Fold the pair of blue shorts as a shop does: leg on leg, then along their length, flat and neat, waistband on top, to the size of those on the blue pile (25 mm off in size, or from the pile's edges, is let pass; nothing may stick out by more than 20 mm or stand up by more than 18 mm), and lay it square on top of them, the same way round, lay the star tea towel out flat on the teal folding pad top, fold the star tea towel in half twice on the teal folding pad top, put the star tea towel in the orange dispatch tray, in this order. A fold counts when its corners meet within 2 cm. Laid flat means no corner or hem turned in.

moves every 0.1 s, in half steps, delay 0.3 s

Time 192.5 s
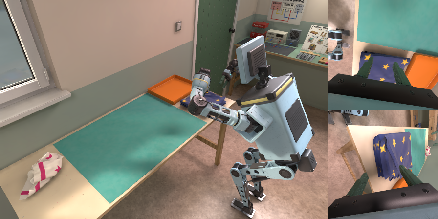C535 R620744680452571448451429449084e717734688 L558728605487599511428483567055e545689526

R472510486524500476496
R472510483522500477500
R470510482524500479496
R470510482524500479500
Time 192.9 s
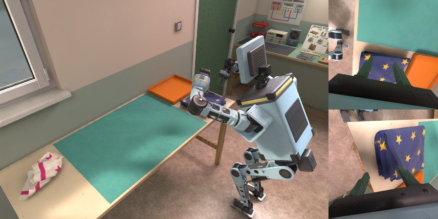C535 R614745677465586463441449437076e705729690 L558728605487599511428483567055e545689526

R470512482524500479496
R470510482525500477500e435468486
R472508480524500476496e436458485
R472508480522500477500e438454481 Le501496499
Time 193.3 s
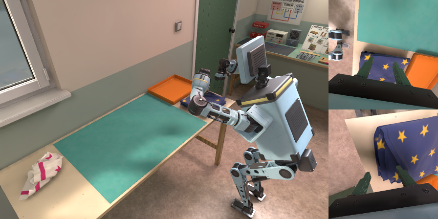C535 R608747673480596478434471431068e692724689 L558728605487599511428483567055e545689526

R472510483522500480496e443456478 L500500500
R480518489514500489500e467466485
R491530494504500496496e490484496
R496534499
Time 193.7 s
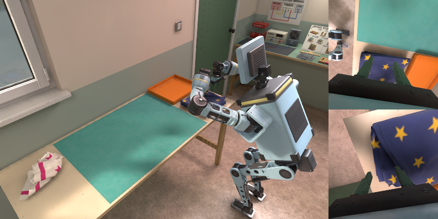C535 R601749669497600496431495427060e678716685 L558728605487599511428483567055e545689526

R496532496499500501496
R496522496
R499516496500498500496
hold
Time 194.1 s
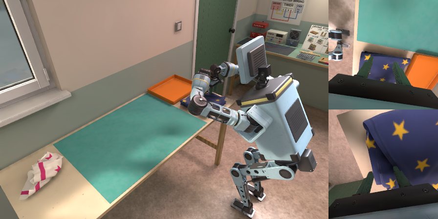C535 R599756668501600500431500427052e674712683 L558728605487599511428483567055e545688526

R500502500500500500496
R500500500
R500500500500500500496
hold
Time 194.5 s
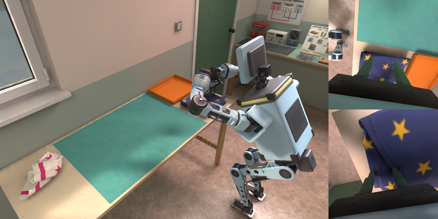C535 R599758667500600500432500427044e673714683 L558728605487599511428483567055e545688526

R500500500500500500496
R500502500
R500502500500500500496
R500502500
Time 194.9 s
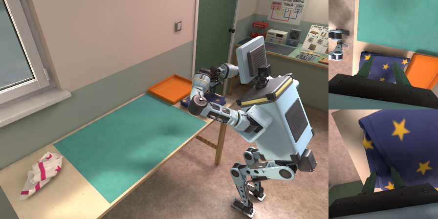C535 R599758667500600500432500427036e673714683 L558728605487599511428483567055e545688526

R500502500500500500496
hold
R500502500500500500496
R500502500
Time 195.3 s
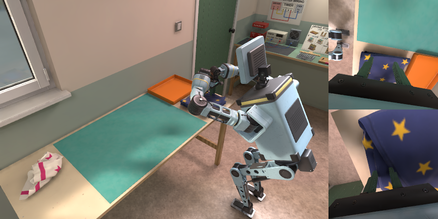C535 R599759667500600500432500427028e673714683 L558728605487599511428483567055e545688526

R500502500500500500496
R500502500
R500502500500500500496
R500502500
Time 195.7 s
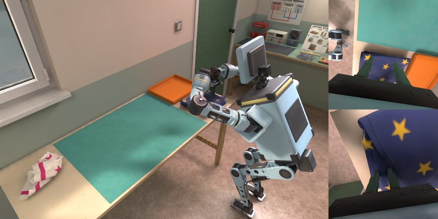C535 R599759667500600500432500427020e673715683 L558728605487599511428483567055e545688526

R500502500500500500496
R500502500
R500502500500500500497
R500502500
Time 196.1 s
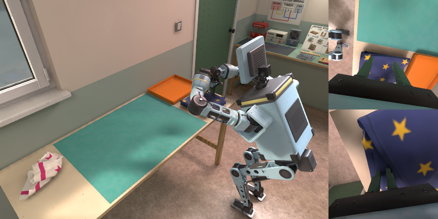C535 R599759667500600500432500427012e674715683 L558728605487599511428483567055e545688526

R500502500500500500497
R500502500
R500502500500500500497
R500502500
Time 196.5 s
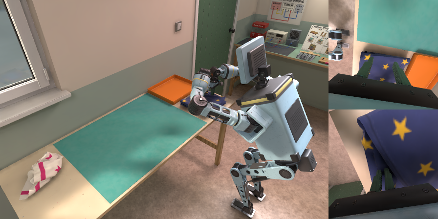C535 R599760667500600500432500427003e674715683 L558728605487599511428483567055e545688526

R500502500
R500502500
R500502500
R500502500
hold
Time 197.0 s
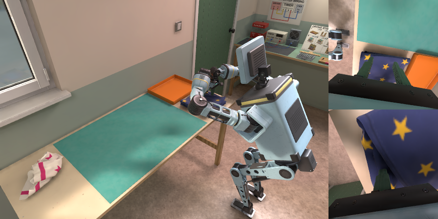C535 R599760667500600500432500427000e674715683 L558728605487599511428483567055e545688526

hold
R504502499
R510500499
R511500497
R511502497
R511502497
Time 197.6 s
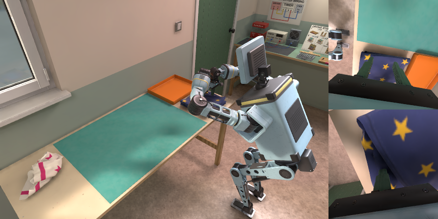C535 R599761667500600500432500427000e674715683 L558728605487599511428483567055e545688526

R513502496
R513502496
R513502496
R511502494
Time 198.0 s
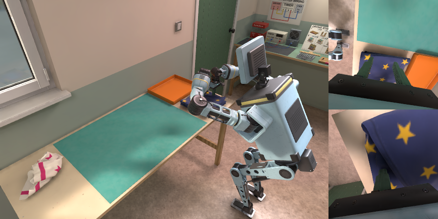C535 R602761666500600500432500427000e676716684 L558728605487599512428483567055e545688526

R513502496
R513502496
R511502497
R507502499
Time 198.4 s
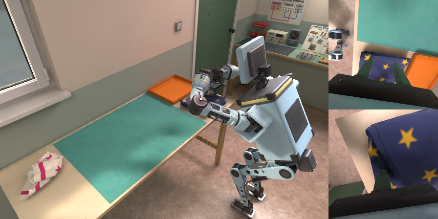C535 R604761665500600500432500427000e678716685 L558728605487599511428483567055e545688526

hold
hold
R500494500
R500486503
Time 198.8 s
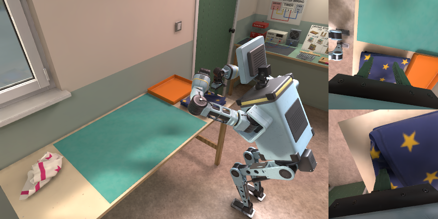C535 R606761665500600500432500427000e680716686 L558728605487599511428483567055e545688526

R500474503
R501464504
R497462511
R490466518
R486472526
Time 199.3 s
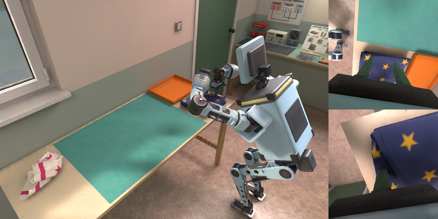C535 R606758665500600500432500427000e680715686 L558728605487599511428483567055e545688526

R482472530
R482474530
R485474527
R485472527e490468493
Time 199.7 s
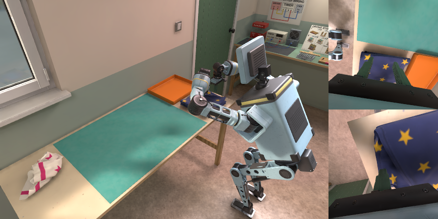C535 R605751669500600500432500427000e678711685 L558728605487599511428483567055e545688526

R483472526e491460492
R486478520
R492488511
hold
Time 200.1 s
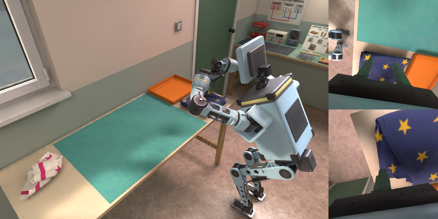C535 R601745675500600500432500427000e676707684 L558728605487599511428483567055e545688526

R500498503
hold
R500500500
R497504497
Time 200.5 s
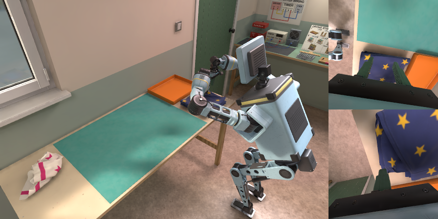C535 R599742678500600500432500427000e674703683 L558728605487599511428483567055e545688526

R493522487
R487542476
R483550472
R484544473
R489538480
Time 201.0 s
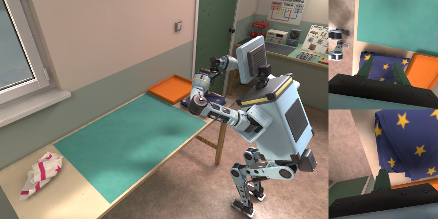C535 R598743677500600500432500427000e674704682 L558728605487599511428483567055e545688526

R493534487
R496530493
R499524496
R501522499
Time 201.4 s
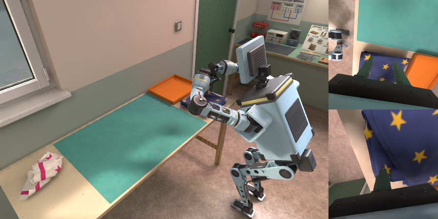C535 R595753672500600500432500427000e671709682 L558728605487599511428483567055e545688526

R503522500
R504516499
R507510499
R510506499
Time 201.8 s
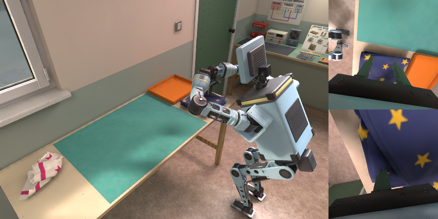C535 R595758670500600500432500427000e671712682 L558728605487599511428483567055e545688526

R513504498
R514504497
R514504497
R513504498
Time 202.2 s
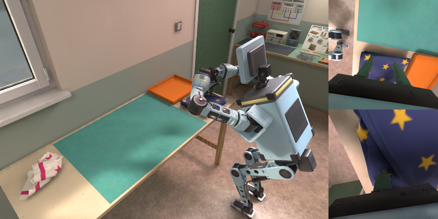C535 R596761670500600500432500427000e672713682 L558728605487599512428483567055e545688526

R513504498
R514504497
R514502497
R513496498
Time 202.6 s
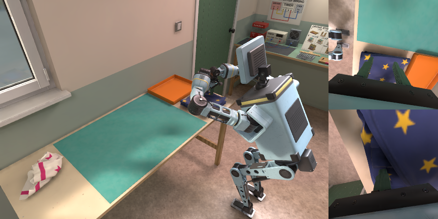C535 R598761670500600500432500427000e674713683 L558728605487599512428483567055e545688526

R510488499
R506478500
R503468503500500500514
R502460513497500503508
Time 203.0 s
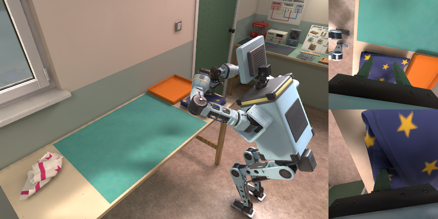C535 R601760669500600500432500427000e676713684 L558728605487599511428483567055e545688526

R502456521496500504514
R502452533493502507500e516476504
R503450540490500510519
R503450542489500511500
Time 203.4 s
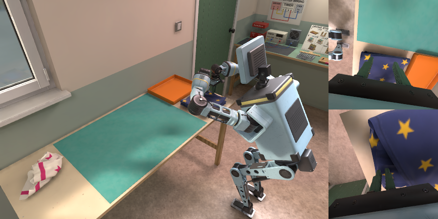C535 R602754670499600499432499427013e677710685 L558728605487599512428483567055e545688526

R505456538490500510500
R502470524494500506500
hold
R500500500
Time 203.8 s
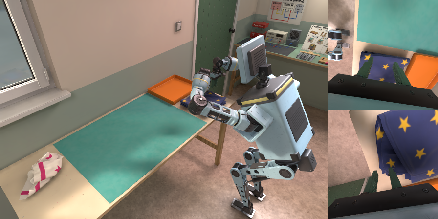C535 R602744678493599493432490428030e681706686 L558728605487599512428483567055e545688526

hold
R501500501500500500506
R506502503496500504500
R511504503492500509522
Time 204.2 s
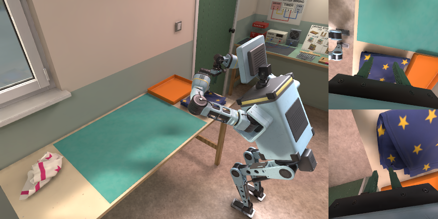C535 R602740681490599490432486428030e682705686 L558728605487599511428483567055e545688526

R521510504483500514500
R528512505478500520538
R533512510475500523500
R533510510475500526529
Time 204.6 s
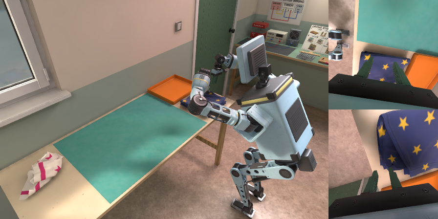C535 R604740681486598486433480428033e685707687 L558728605487599512428483567055e545688526

R534510511475500526500
R537508511475500523518
R538508510475500523500
R537508505475500523512
